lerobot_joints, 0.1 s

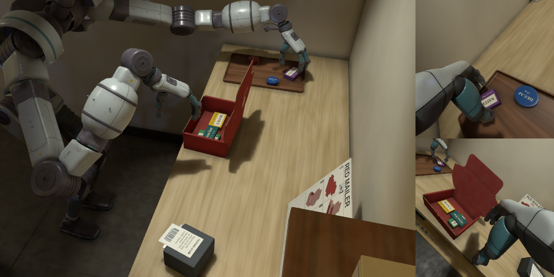R joints 73 48 -25 133 54 -101 38, 618 -201 1030, 0 0 -100, 97 25 0, 101, tips 22 -2 154, 30 118 155, 6 119 155. L joints 91 33 -27 46 59 -70 -33, 983 464 870, 0 0 -100, -91 42 0, 72, tips 21 -12 154, 30 -104 155, 5 -104 155. Torso joints 401. Base. Camera 969 -1324 1979, -15 72 -67, 97 23 2
{"right_j1.pos": 73.3, "right_j2.pos": 47.5, "right_j3.pos": -25.4, "right_j4.pos": 132.8, "right_j5.pos": 54.5, "right_j6.pos": -101.1, "right_j7.pos": 38.3, "right_grip.pos": 85, "right_thumb_x.pos": 22.0, "right_thumb_y.pos": -2.4, "right_thumb_z.pos": 153.7, "right_index_x.pos": 29.6, "right_index_y.pos": 118.5, "right_index_z.pos": 154.6, "right_middle_x.pos": 6.0, "right_middle_y.pos": 118.8, "right_middle_z.pos": 154.8, "left_j1.pos": 91.2, "left_j2.pos": 33.0, "left_j3.pos": -26.5, "left_j4.pos": 45.8, "left_j5.pos": 59.1, "left_j6.pos": -69.8, "left_j7.pos": -33.0, "left_grip.pos": 60, "left_thumb_x.pos": 21.2, "left_thumb_y.pos": -11.8, "left_thumb_z.pos": 153.5, "left_index_x.pos": 29.9, "left_index_y.pos": -103.6, "left_index_z.pos": 154.7, "left_middle_x.pos": 5.3, "left_middle_y.pos": -103.8, "left_middle_z.pos": 154.8, "t1.pos": 401.3, "forward.pos": 0.0, "left.pos": 0.0, "turn_left.pos": 0.0}

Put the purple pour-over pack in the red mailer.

{"right_j1.pos": 73.2, "right_j2.pos": 47.5, "right_j3.pos": -25.4, "right_j4.pos": 132.8, "right_j5.pos": 54.5, "right_j6.pos": -101.0, "right_j7.pos": 38.3, "right_grip.pos": 85, "right_thumb_x.pos": 21.9, "right_thumb_y.pos": -2.3, "right_thumb_z.pos": 153.7, "right_index_x.pos": 29.5, "right_index_y.pos": 118.5, "right_index_z.pos": 154.6, "right_middle_x.pos": 6.1, "right_middle_y.pos": 118.6, "right_middle_z.pos": 154.8, "left_j1.pos": 89.9, "left_j2.pos": 32.3, "left_j3.pos": -26.1, "left_j4.pos": 44.1, "left_j5.pos": 59.5, "left_j6.pos": -67.9, "left_j7.pos": -35.1, "left_grip.pos": 60, "left_thumb_x.pos": 21.3, "left_thumb_y.pos": -11.3, "left_thumb_z.pos": 153.7, "left_index_x.pos": 29.9, "left_index_y.pos": -103.8, "left_index_z.pos": 154.7, "left_middle_x.pos": 5.4, "left_middle_y.pos": -103.5, "left_middle_z.pos": 155.0, "t1.pos": 401.4, "forward.pos": 0.1, "left.pos": 0.0, "turn_left.pos": 0.0}
